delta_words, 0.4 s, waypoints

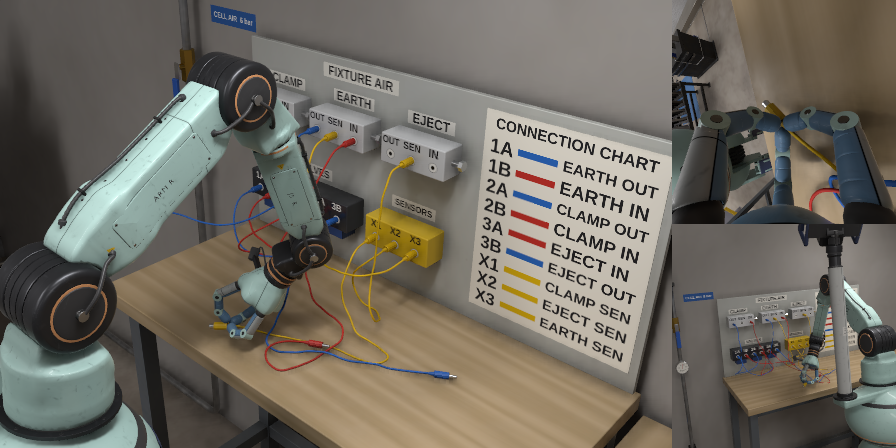R -201 852 1225, -63 77 7, 77 63 -9, 5, tips 0 -13 130, 8 3 133, -10 4 133. Base. Camera 880, 0 46 89, 100 0 0

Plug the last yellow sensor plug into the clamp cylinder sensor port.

R up 11 tipaway 0 close 5t500505498i489495493m510496493 B500500500
